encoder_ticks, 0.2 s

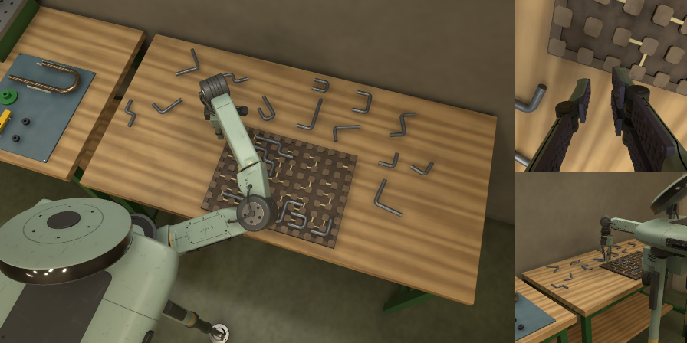R joints 65 108 -71 105 -67 102 115, 668 -66 85, 0 0 -100, -94 -35 0, 21. Torso joints 580. Base. Camera 89 -448 1332, 36 17 -92, 36 -93 -3
2787,3276,1238,3245,1280,3214,3356,21,580,0,0,2048

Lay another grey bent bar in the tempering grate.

2791,3275,1241,3246,1281,3213,3355,21,580,13,20,2079
